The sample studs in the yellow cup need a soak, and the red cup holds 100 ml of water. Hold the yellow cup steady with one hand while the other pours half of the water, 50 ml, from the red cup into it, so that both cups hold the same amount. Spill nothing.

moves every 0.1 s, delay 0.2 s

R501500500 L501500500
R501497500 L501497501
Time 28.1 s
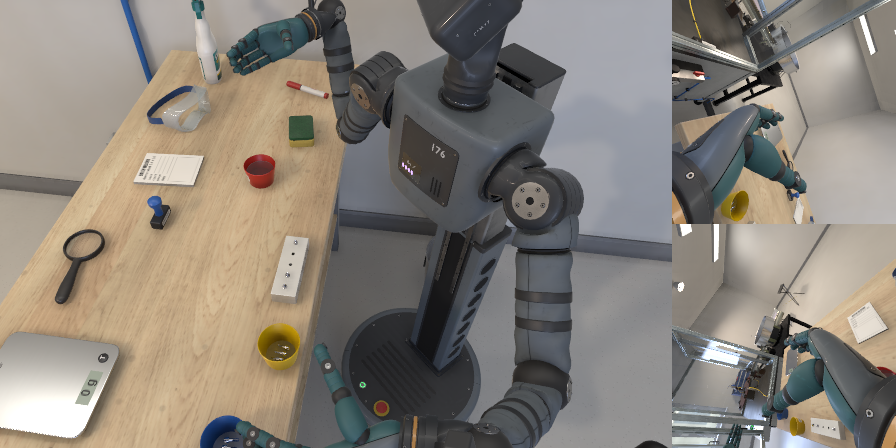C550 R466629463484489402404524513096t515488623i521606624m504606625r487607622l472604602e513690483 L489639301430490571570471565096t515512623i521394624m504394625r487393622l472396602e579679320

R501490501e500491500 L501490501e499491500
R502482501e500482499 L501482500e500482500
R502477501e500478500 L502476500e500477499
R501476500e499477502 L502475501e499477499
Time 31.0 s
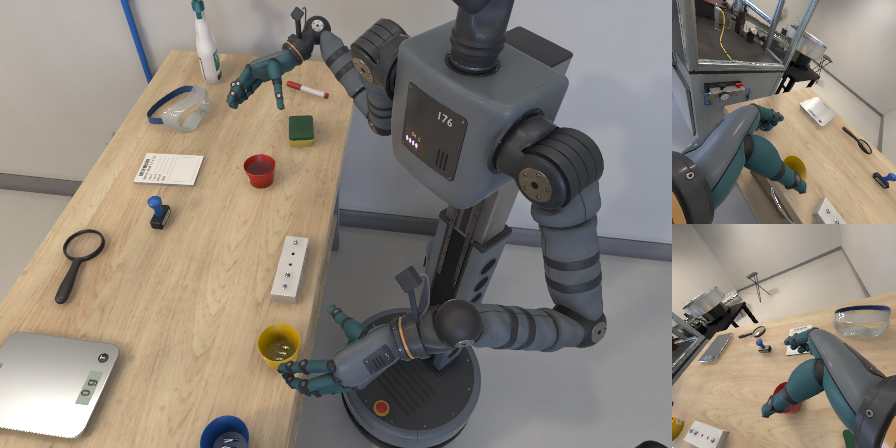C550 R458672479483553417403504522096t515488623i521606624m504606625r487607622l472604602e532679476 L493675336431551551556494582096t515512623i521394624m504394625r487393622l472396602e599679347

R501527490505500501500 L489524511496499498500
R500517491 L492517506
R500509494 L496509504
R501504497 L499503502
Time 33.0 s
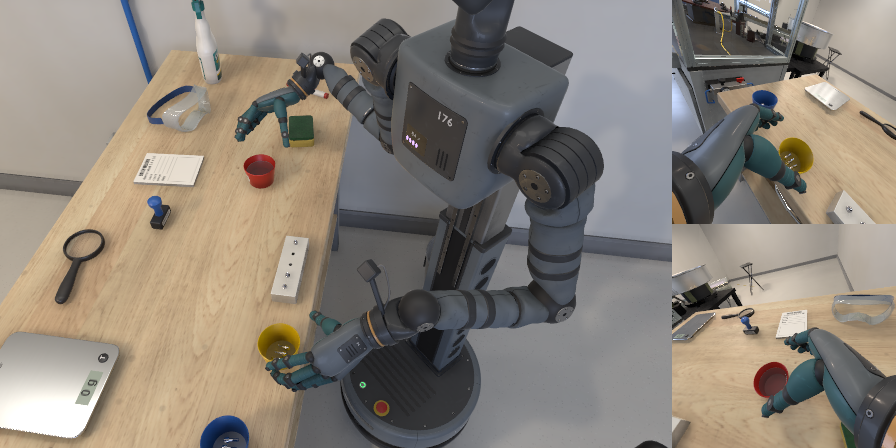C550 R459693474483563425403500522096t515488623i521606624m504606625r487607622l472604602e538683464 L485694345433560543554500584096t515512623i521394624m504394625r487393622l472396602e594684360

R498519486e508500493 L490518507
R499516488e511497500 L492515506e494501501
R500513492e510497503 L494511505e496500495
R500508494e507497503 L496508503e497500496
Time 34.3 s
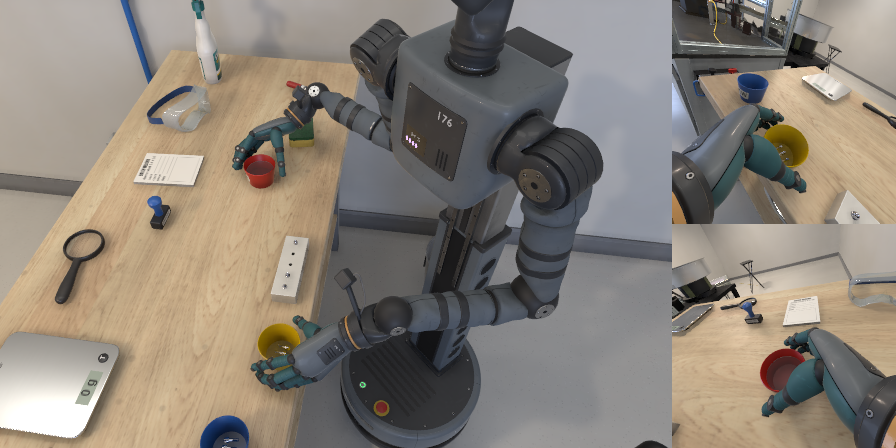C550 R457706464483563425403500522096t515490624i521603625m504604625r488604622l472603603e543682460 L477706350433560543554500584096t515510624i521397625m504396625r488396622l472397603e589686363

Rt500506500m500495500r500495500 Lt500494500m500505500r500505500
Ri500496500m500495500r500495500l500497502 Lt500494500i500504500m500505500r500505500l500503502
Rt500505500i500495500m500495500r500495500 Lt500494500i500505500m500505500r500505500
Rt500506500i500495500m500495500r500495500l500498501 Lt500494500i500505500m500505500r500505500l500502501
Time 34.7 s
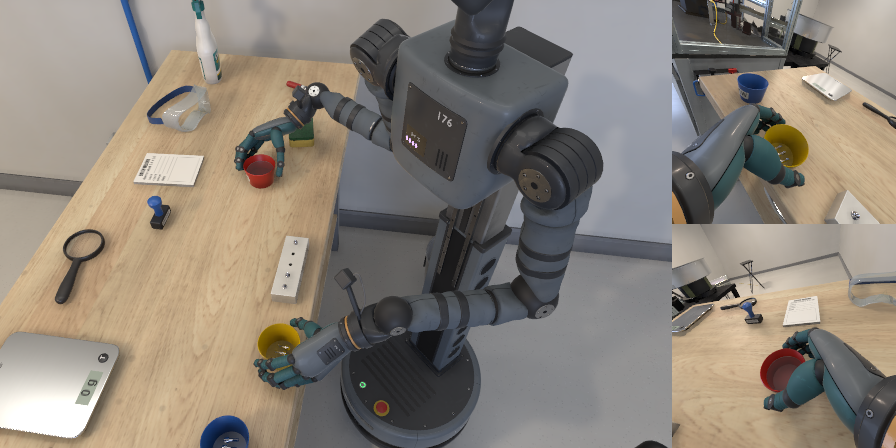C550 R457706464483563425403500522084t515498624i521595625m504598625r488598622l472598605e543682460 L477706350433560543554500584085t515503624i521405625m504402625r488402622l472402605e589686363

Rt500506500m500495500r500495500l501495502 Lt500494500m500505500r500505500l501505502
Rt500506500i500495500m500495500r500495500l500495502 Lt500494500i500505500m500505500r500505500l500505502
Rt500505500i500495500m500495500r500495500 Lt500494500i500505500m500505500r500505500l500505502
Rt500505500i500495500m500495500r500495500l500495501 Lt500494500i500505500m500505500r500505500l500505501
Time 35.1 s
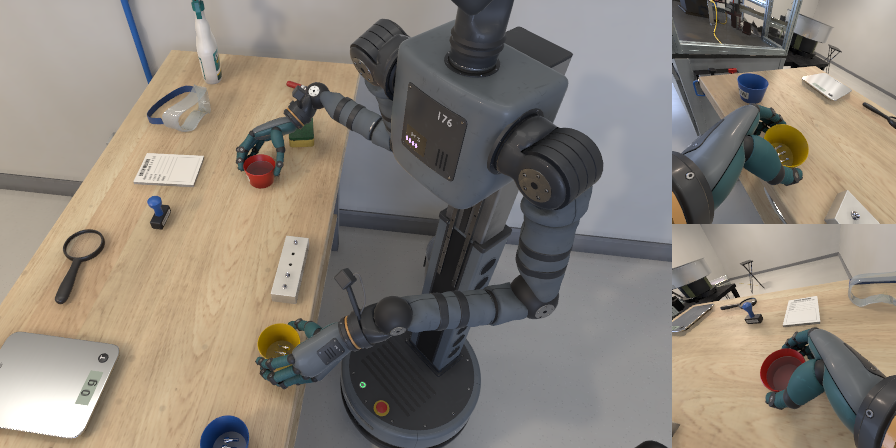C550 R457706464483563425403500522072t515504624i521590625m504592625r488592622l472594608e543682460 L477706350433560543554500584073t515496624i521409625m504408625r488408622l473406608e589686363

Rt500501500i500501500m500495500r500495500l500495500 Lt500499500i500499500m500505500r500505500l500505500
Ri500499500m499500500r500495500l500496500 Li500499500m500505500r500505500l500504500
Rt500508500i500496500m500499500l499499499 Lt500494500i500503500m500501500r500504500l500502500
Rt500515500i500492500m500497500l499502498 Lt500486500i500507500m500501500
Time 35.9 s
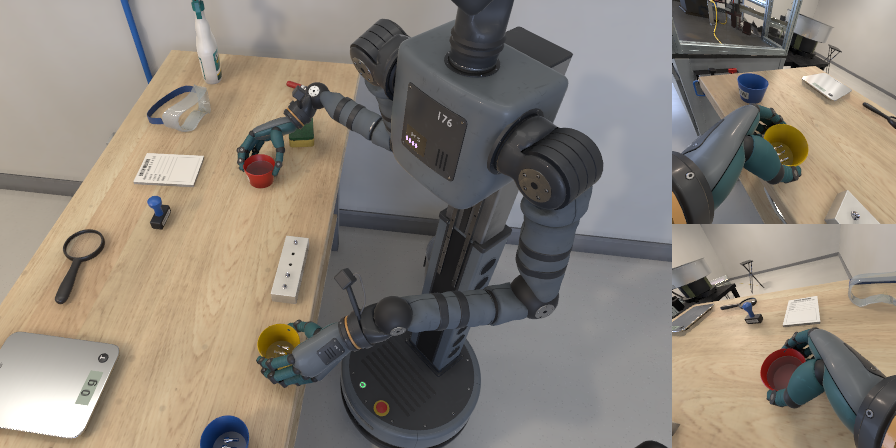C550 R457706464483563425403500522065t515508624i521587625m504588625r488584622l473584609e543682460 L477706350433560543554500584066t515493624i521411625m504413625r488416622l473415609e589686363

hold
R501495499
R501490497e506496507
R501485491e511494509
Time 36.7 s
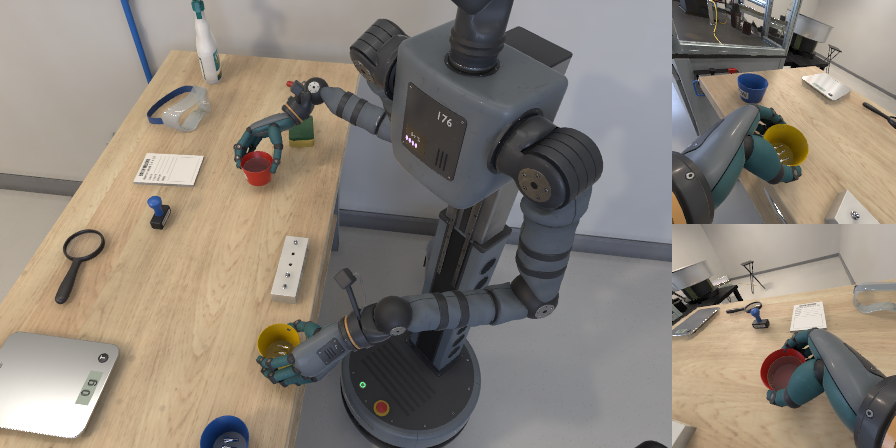C550 R456699459483564425402500522065t515508624i521587625m504587625r488584622l473583609e547680463 L477706350433560543554500584065t516493624i521412625m504413625r488417622l473416609e589686363

R499486456501488502500e498488529
R499488456501486502500e489489533
R499489455501485502500e479489535
R500491455502484502500e470493528
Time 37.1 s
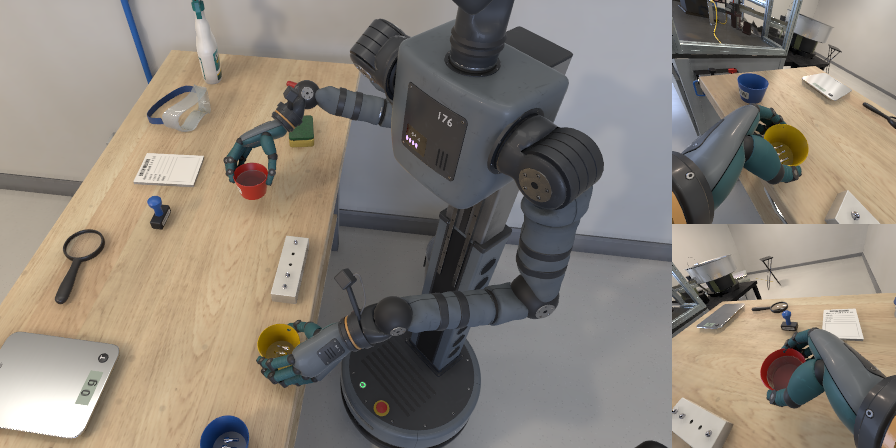C550 R456693440494565424400498507065t515508624i521587625m504587625r488584622l473583609e549675473 L477706349433560543554500584065t516493624i521412625m504413625r488417622l473416609e589686363

R500493455502483502500e464502514
R499493456502482503500
R500493458503482503500
R500494458503482502500
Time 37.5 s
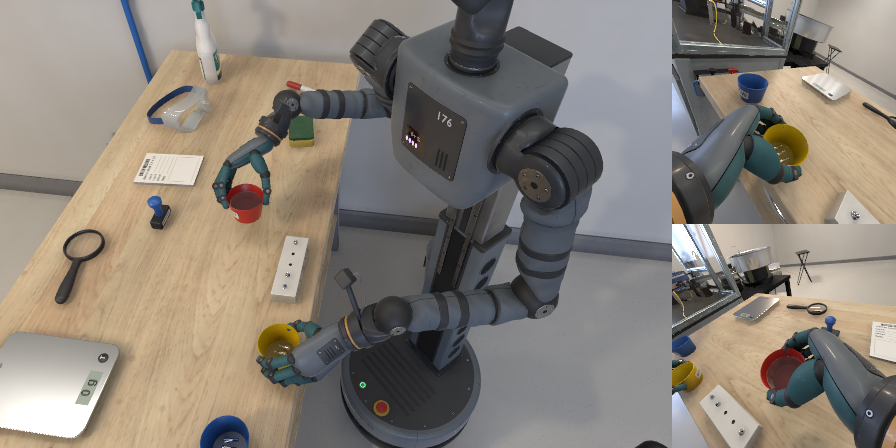C550 R456689419511567427402496481065t515508624i521587625m504587625r488584622l473583609e537673484 L477706350433560543554500584065t516493624i521412625m504413625r488417622l473416609e589686363

R500495458502483502500 Lt499481499
R501495458502483503500
R502496459502482503500
R502496458502482502500
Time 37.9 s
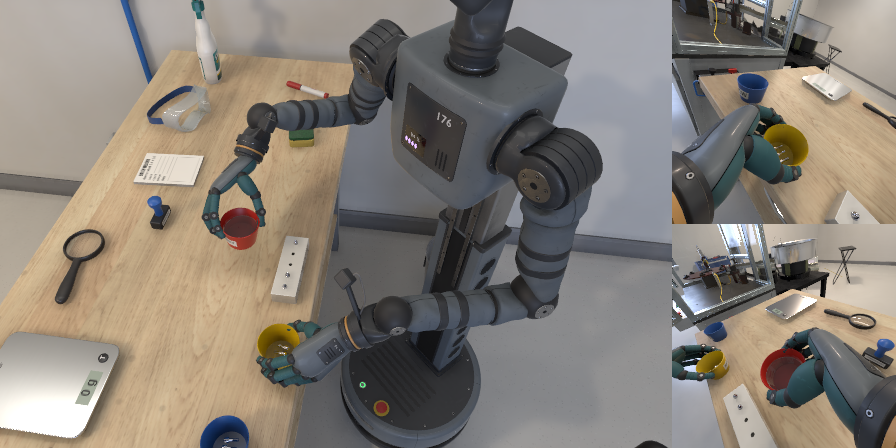C550 R456688401528571435411494455065t515508624i521587625m504587625r488584622l473583609e517675483 L477706350433560543554500584065t515493624i521412625m504413625r488417622l473416609e589686363

R502497456502483502500e460502468
R503497454502483503500e464502462
R505497453502483503500e467499458
R507498453502484502500t500518499i499490500m501494500
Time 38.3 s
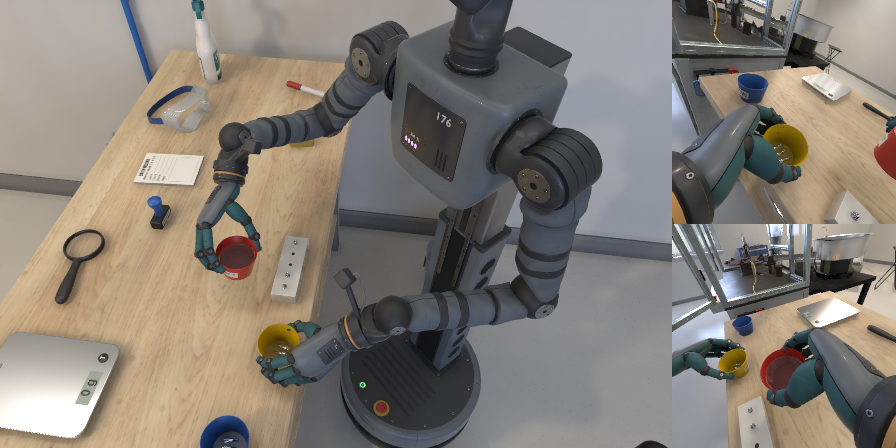C550 R457687382543574448427494432065t515508624i521587625m504587625r488584622l473583609e498676472 L477706350433560543554500584065t515493625i521412625m504413625r488417622l473416609e589686363

R508499455501486502500
R510500461501489502500
R512501467501491502500
R512501475500494501500
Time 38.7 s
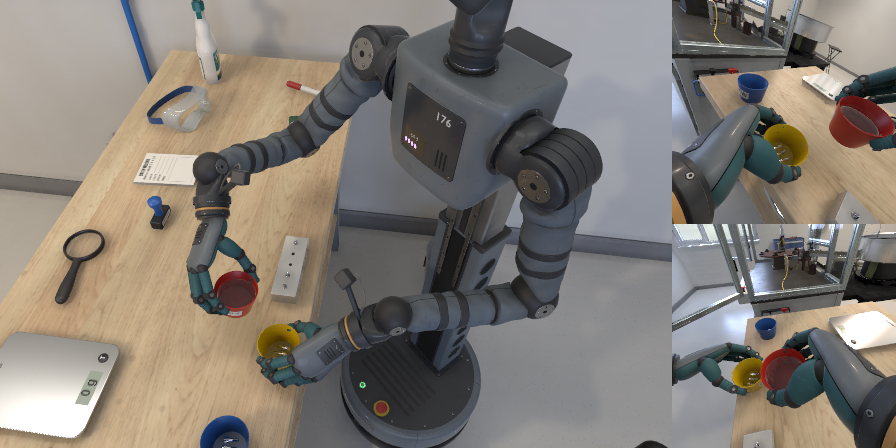C550 R460687362551577461445495417065t515508624i521587625m504587625r487584622l473583609e485675454 L477706349433560543554500584065t515493625i521412625m504413625r488417622l473416609e589686363

R512502483500496501500
R510501490
R507500495499499500500 Lt501482499i499511500
R504500499
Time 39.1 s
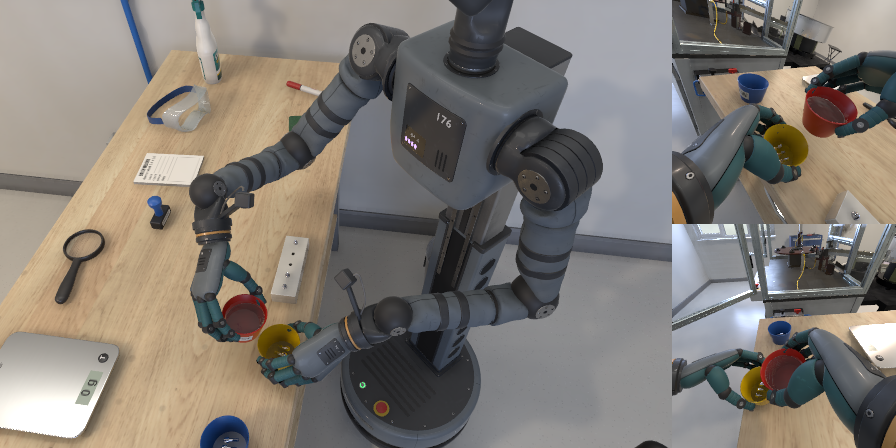C550 R465688353554578467453495412065t515508624i521587625m504587625r487584622l473583609e483674444 L477706349433560543554500584065t515493625i521412625m504413625r488417622l473416609e589686363

hold
hold
hold
hold
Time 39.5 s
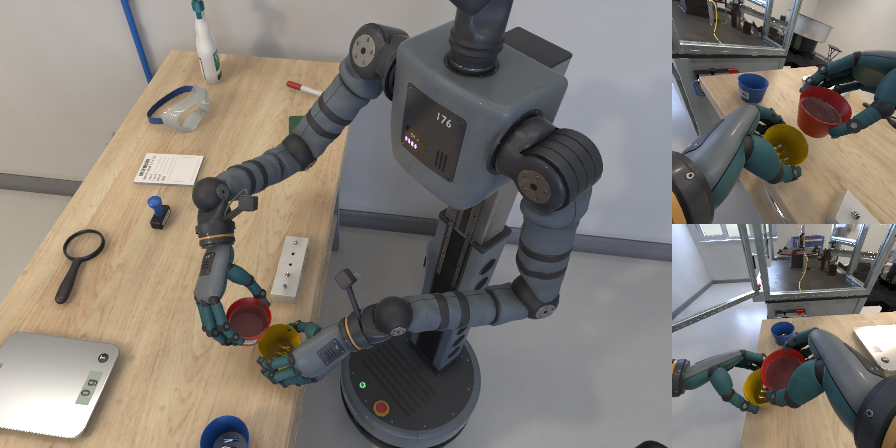C550 R466689352554577467454494412065t515508624i521587625m504587625r487584622l473583609e484675443 L477706349433560543554500584065t515493625i520412625m504413625r487417622l473416609e589686363

hold
hold
R500500501
hold
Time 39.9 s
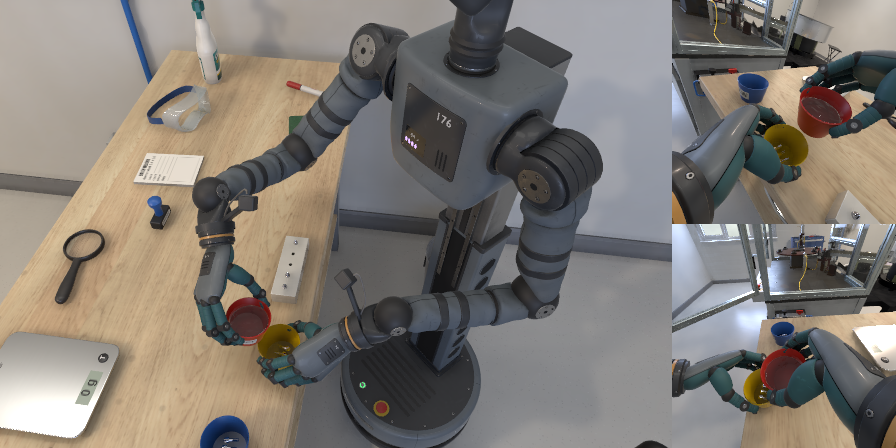C550 R466689352554577467453494412065t515508624i521587625m504587625r487584622l473583609e484675443 L477706349433560543554500584065t515493625i520412625m504413625r487417622l473416609e589686363

R501499501
hold
hold
hold
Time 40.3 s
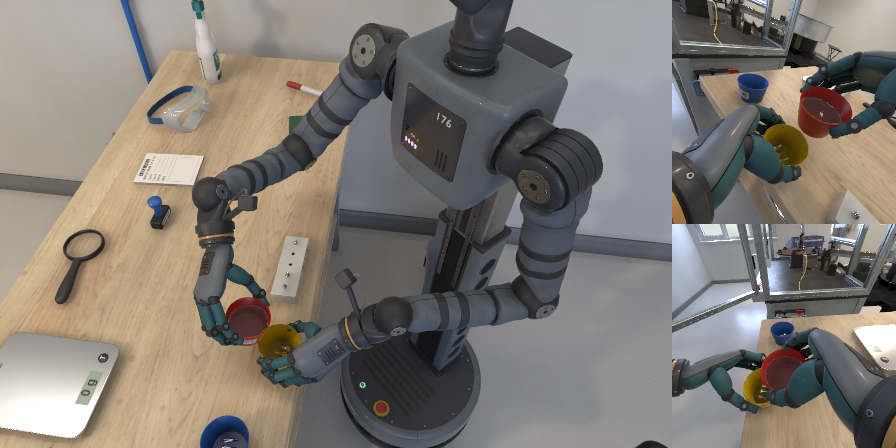C550 R466689352554577467453494412065t515508624i521587625m504587625r487584622l473583609e484675443 L477706349433560543554500584065t515493625i520412625m504413625r487417622l473416609e589686363

hold
hold
hold
hold
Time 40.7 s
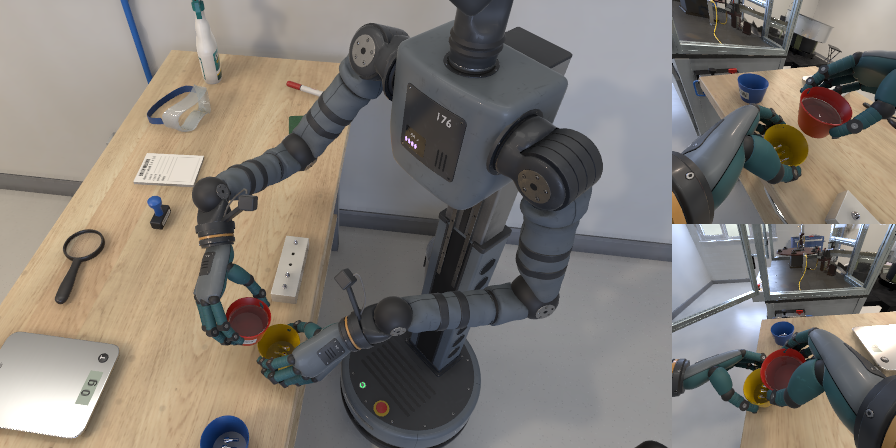C550 R466689352554577467453494412065t515508624i521587625m504587625r487584622l473583609e484675443 L477706349433560543554500584065t515493625i520412625m504413625r487417622l473416609e589686363

R505501499502500504500
R509502498503500508500
R511503498502500510500
R511503498502500511500
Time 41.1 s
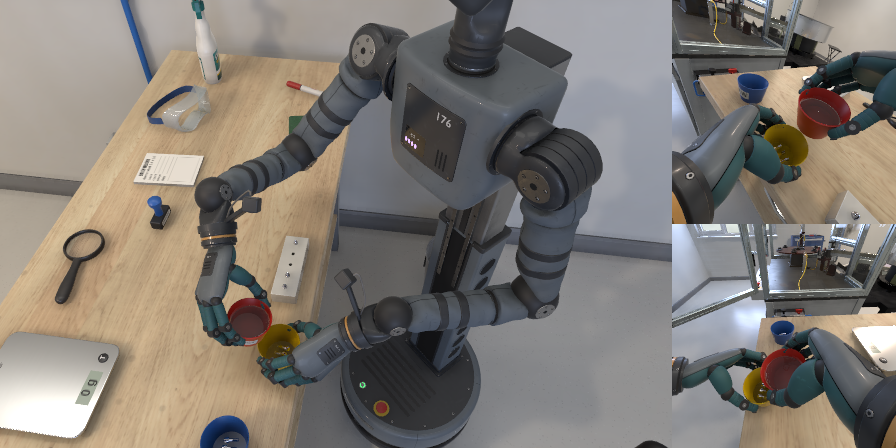C550 R467689352551580468454494412065t515508624i521587625m504587625r487584622l473583609e484675443 L477706349433560543554500584065t515493625i520412625m504413625r487417622l473416609e589686363

R510502498503500510500
R507500499502500510500
R505499500501499508500
R504499500501499506500
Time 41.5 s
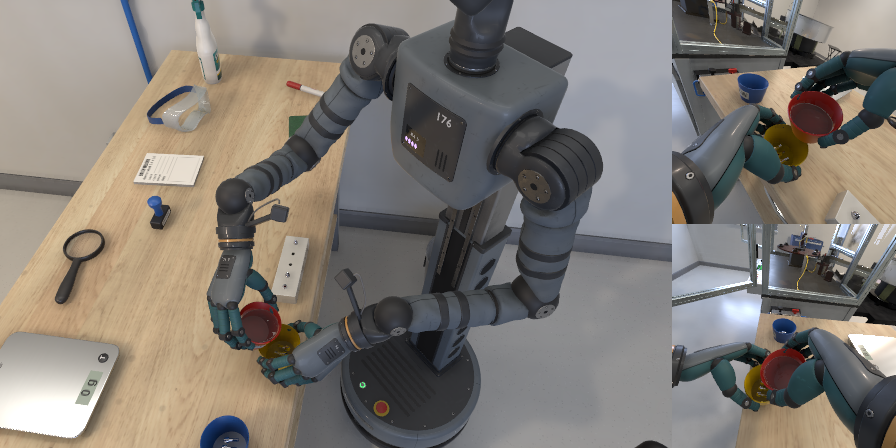C550 R471691351537588471455490411065t515508624i521587625m504587625r487584622l473583609e486676444 L477706349433560543554500584065t515493625i520412625m504413625r487417622l473416609e589686363

R502498500502500506500
R503498500502500506500
R503499500501500506500
R503499500501500505500 Lt500482498i500511500m500505500
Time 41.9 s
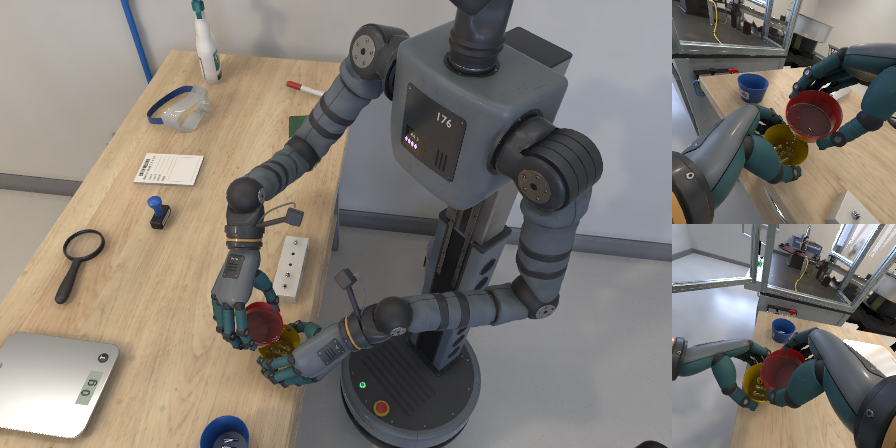C550 R471691350528592474456488411065t515508624i521587625m504587625r487584622l473583609e486676444 L477706349433560543554500584065t515493625i520412625m504413625r487417622l473416609e589686363

R503499500501500505500
R503499500501500505500
R503499500501500505500
R503499500501500505500
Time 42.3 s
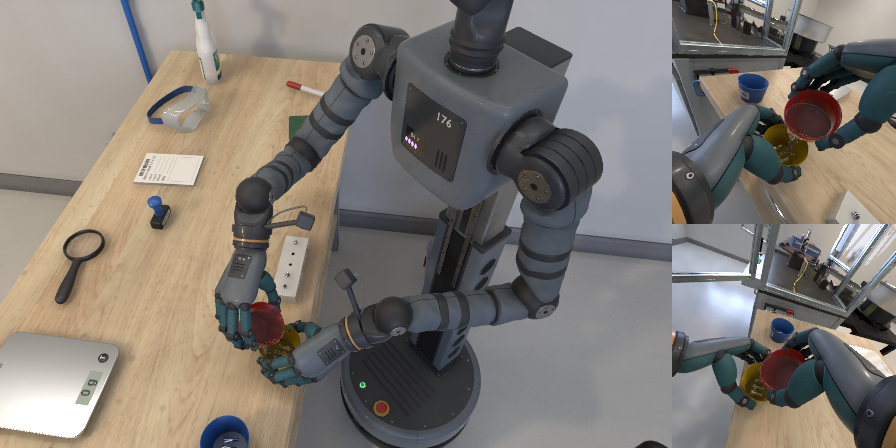C550 R472691350520595475457486411065t515508624i521587625m504587625r487584622l473583609e486676443 L477706349433560543554500584065t515493624i521412625m504413625r487417622l473416609e589686363

R503499500501500504500
R503499500501500504500
R503499500501500504500
R503499501501500504500
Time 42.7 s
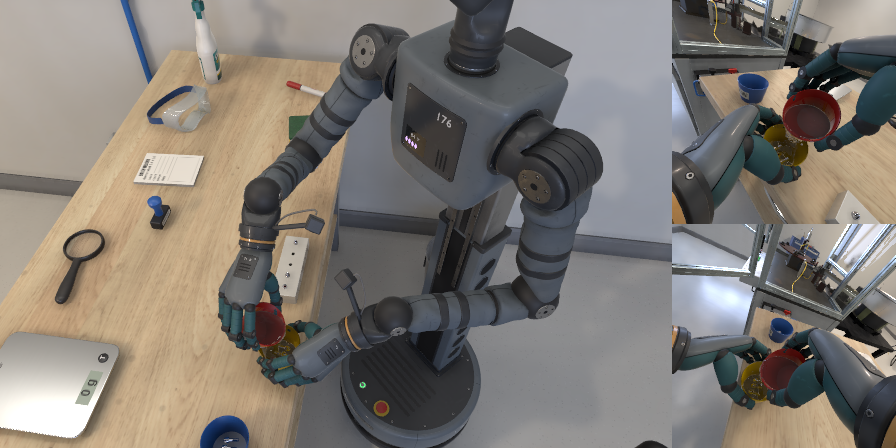C550 R473691350514596477458485410065t515508624i521587625m504587625r487584622l473583609e486676443 L477706349433560543554500584065t515493624i521412625m504413625r487417622l473416609e589686363

R502499501500500504500
R502500500500500504500
R502500500501500503500
R502500500501500503500
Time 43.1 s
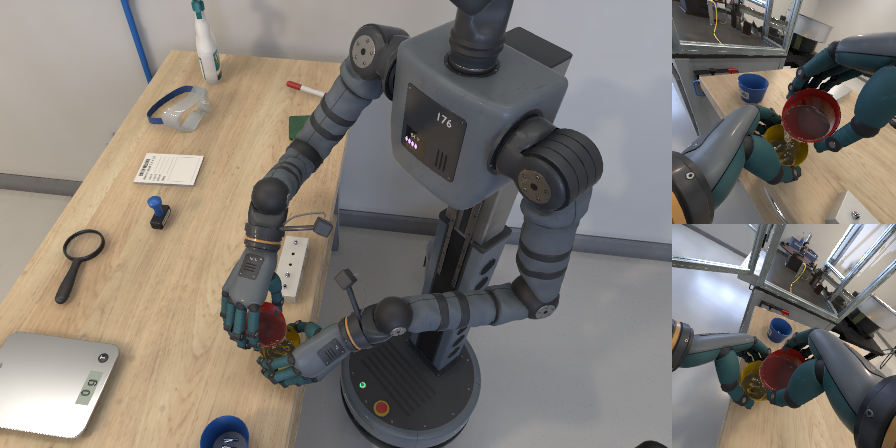C550 R473691350508597478459483410065t515508624i521587625m504587625r487584622l473583609e487676443 L477706349433560543554500584065t515493624i521412625m504413625r487417622l473416609e589686363

R502499500501500503500
R502499501501500503500
R502499501500500503500
R502500501500500503500
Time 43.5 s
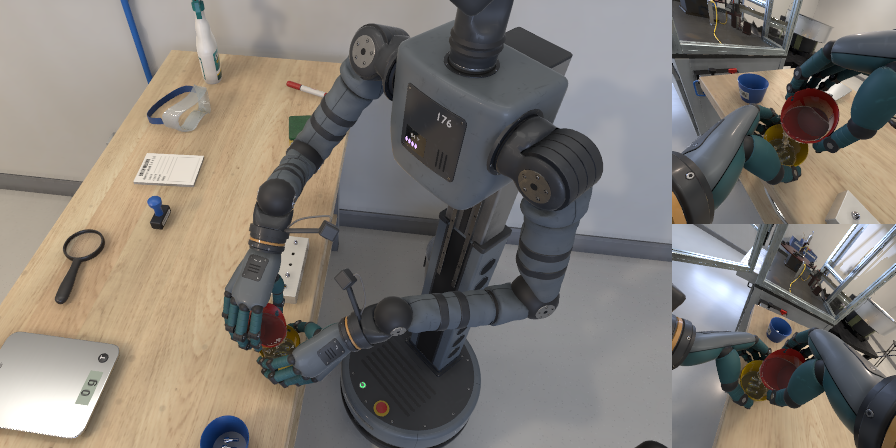C550 R473691350503598479460482410065t515508624i521587625m504587625r487584622l473583609e487677442 L477706349433560543554500584065t515493624i521412625m504413625r487417622l473416609e589686363

R502500500501500502500
R502500500501500502500
R502499500500500502500
R502499501500500502500
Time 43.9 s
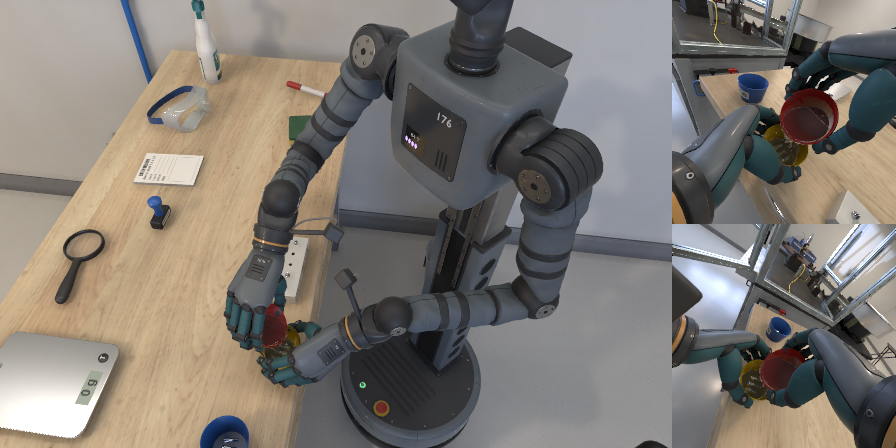C550 R474691350500598480461482410065t515508624i521587625m504587625r487584622l473583609e487677442 L477706349433560543554500584065t515493624i521412625m504413625r487417622l473416609e589686363

R502500501500500502500t499518498i500490500m500494499
hold
R501500500500500501500
hold
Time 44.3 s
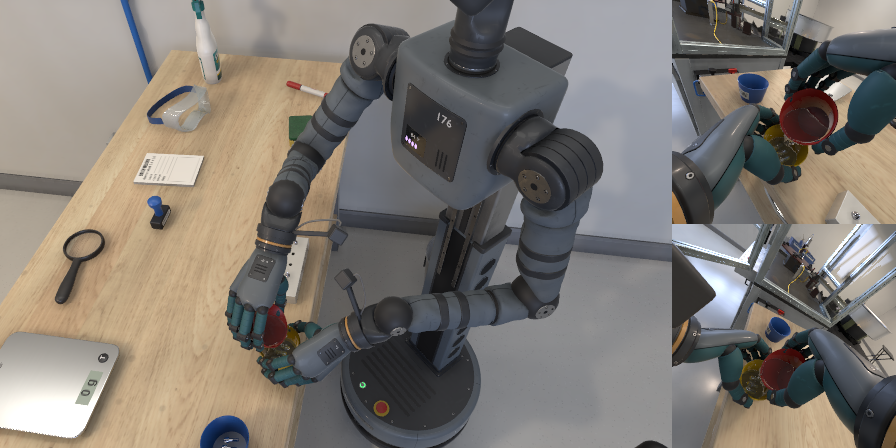C550 R474691350497598480461481410065t515508624i521587625m504587625r487584622l473583609e488677442 L477706349433560543554500584065t515493624i521412625m504413625r487417622l473416609e589686363

R501499501
hold
hold
hold
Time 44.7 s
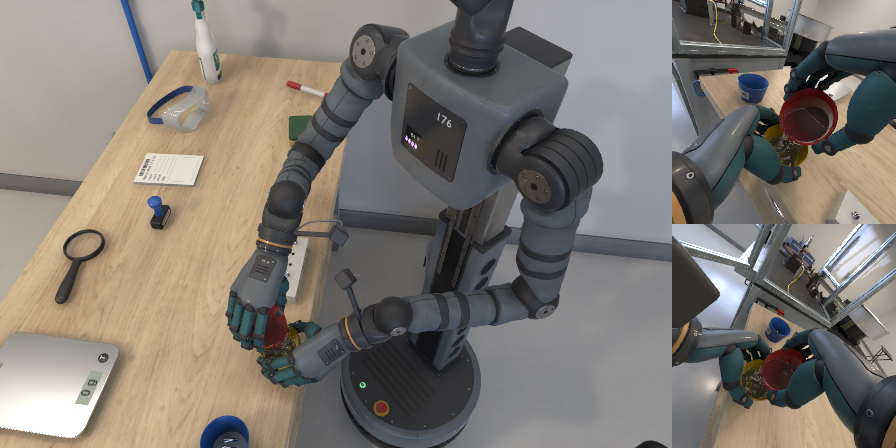C550 R474691350496598480461480410065t514508624i521587625m504587625r487584622l473583609e488677442 L477706349433560543554500584065t515493624i521412625m504413625r487417622l473416609e589686363

R500499501500500498500
R499499501499500496500
R497499501498500493500
R496499502498500490500
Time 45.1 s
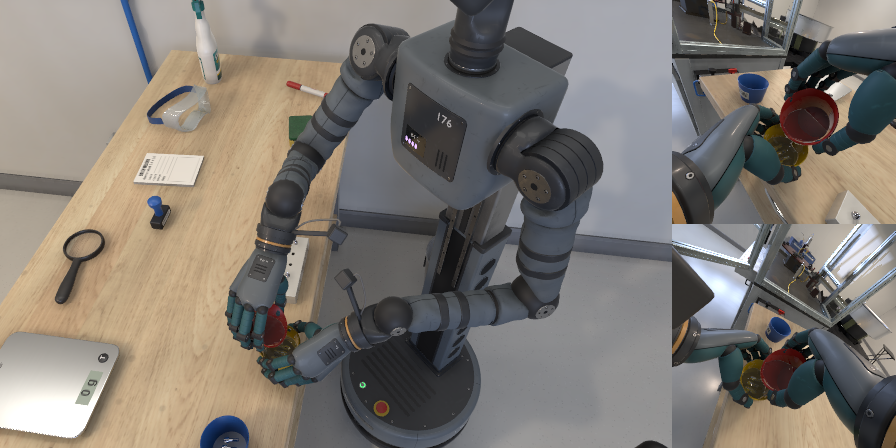C550 R474691350498598480461481410065t514508624i521587625m504587625r487584622l473583609e488677442 L477706349433560543554500584065t515493624i521412625m504413625r487417622l473416609e589686363

R496499502498500488500
R496499502497500488500t501518499
R496499501497500489500
R498500501498500491500
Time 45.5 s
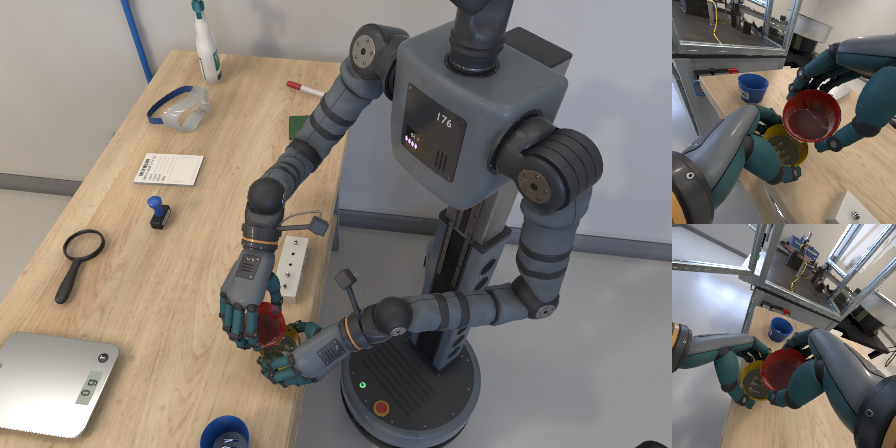C550 R473691350514596477458485410065t514508624i521587625m504587625r487584622l473583609e486676443 L477706349433560543554500584065t515493624i521412625m504413625r487417622l473416609e589686363

R499500501499500495500
hold
hold
hold
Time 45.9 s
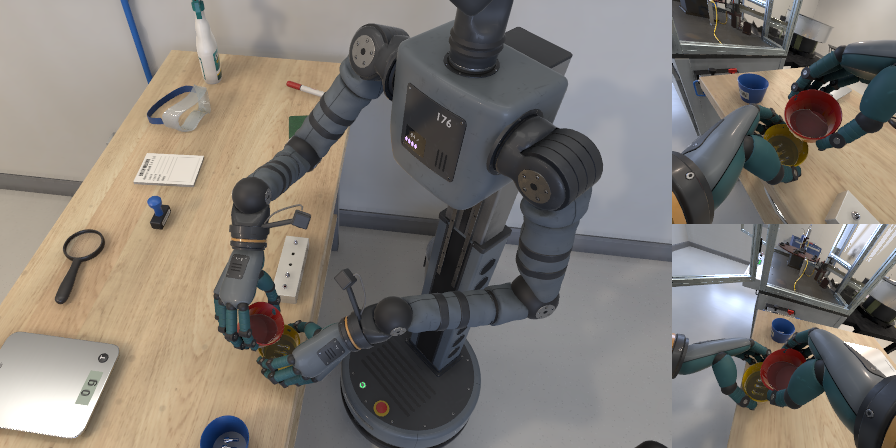C550 R472691350525594475457487411065t515508624i521587625m504587625r487584622l473583609e486676444 L477706349433560543554500584065t515493624i521412625m504413625r487417622l473416609e589686363

hold
hold
hold
R501499501
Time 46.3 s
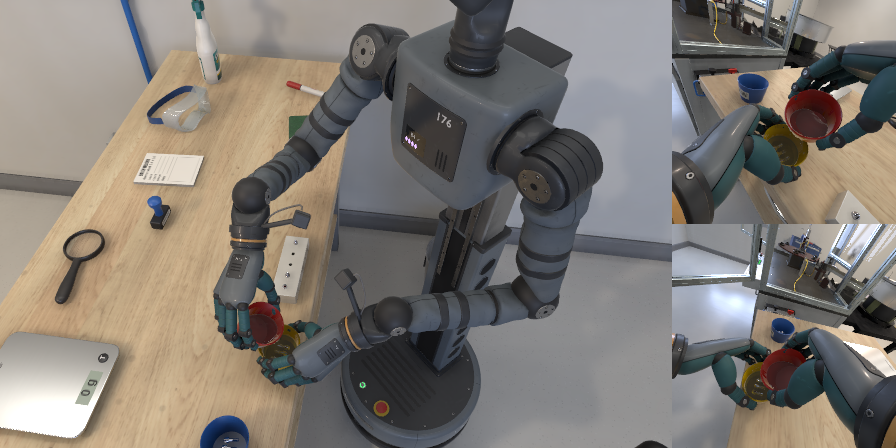C550 R472691350524594475457487411065t515508624i521587625m504587625r487584622l473583609e486676444 L477706349433560543554500584065t515493624i521412625m504413625r487417622l473416609e589686363

hold
R500499501499500498500
R499499501498500495500
R497500502498500490500
